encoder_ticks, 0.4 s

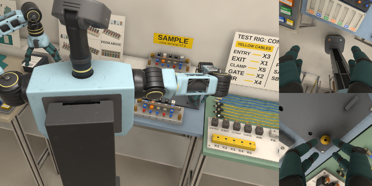R joints 22 81 -45 77 -93 66 -122, 385 -567 30, 0 0 -100, 42 -91 0, 32, tips 18 -25 131, 19 24 131, -19 24 131, -19 -24 131. L joints 104 60 -78 124 -70 106 -23, 362 203 341, 0 0 -100, 0 -100 0, 112, tips 19 66 131, 19 -66 131, -19 -66 131, -19 66 131. Torso joints 798. Base. Camera -620 -89 992, 75 -11 -66, -11 -99 4
2296,2974,1538,2929,986,2801,658,32,18,-25,131,19,24,131,-19,24,131,-19,-24,131,3231,2736,1165,3461,1253,3254,1790,112,19,66,131,19,-66,131,-19,-66,131,-19,66,131,798,0,0,2048

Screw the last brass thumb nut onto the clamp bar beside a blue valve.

2293,2975,1537,2933,983,2792,659,33,18,-25,131,19,24,131,-19,25,130,-19,-25,130,3231,2736,1165,3461,1253,3254,1790,112,19,66,131,19,-66,131,-19,-66,131,-19,66,131,798,0,0,2048
